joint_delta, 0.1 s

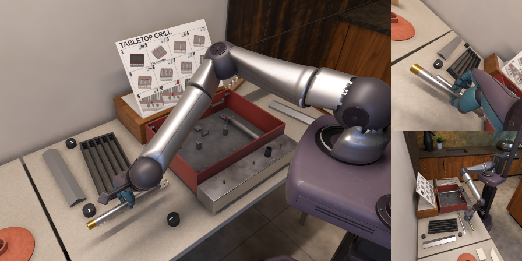R joints 8 92 62 91 -130 75 117, 556 236 99, 0 0 -100, 95 -32 0, 16, tips 16 31 124, 23 62 125, 7 62 125, -10 43 56, -22 42 51. Torso joints 867. Base. Camera 101 617 833, 39 -67 -64, -86 -51 1

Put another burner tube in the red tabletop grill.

R520449535542545526479485t503530488i498487494m498485493r500500500l500500500 B500500500
